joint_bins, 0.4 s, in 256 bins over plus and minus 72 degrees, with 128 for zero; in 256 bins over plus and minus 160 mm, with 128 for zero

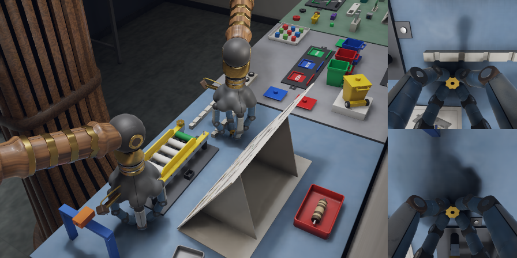R joints 61 65 -129 119 48 -73 -62, 443 -208 19, 0 0 -100, -71 70 0, 21, tips 0 -20 180, 21 0 180, 0 21 180, -21 0 179. L joints 63 61 -123 115 49 -76 21, 479 219 19, 0 0 -100, -71 70 0, 21, tips 0 20 180, 20 0 180, 0 -20 180, -21 0 180. Torso joints 483. Base. Camera 917 -655 827, -43 64 -63, 84 54 -3

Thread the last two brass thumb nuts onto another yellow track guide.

128 130 129 131 129 127 127 5 128 135 122 116 128 119 128 116 119 140 128 120 129 129 129 131 129 126 131 5 128 117 122 117 128 120 128 144 119 140 129 119 128 128 128 128
